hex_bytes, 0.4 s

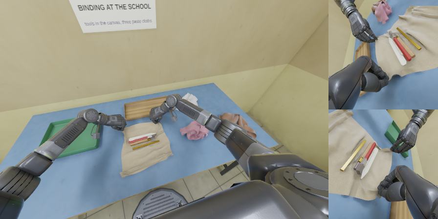R -53 607 458, -4 98 17, -98 -1 -19, 0, tips 15 40 125, 21 50 126, 3 49 126, -12 47 122, -28 49 110. L -270 606 400, -5 98 16, -93 1 -36, 0, tips 15 -42 124, 21 -50 126, 3 -48 126, -13 -47 121, -28 -49 109. Base. Camera 664, 0 73 69, 100 0 0

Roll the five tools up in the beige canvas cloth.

A8B7BE6B87C95F680FFFF800800800800800800800800800800800800800800800A8084B6AE8315E67EEFFF800800800800800800800800800800800800800800800800800800
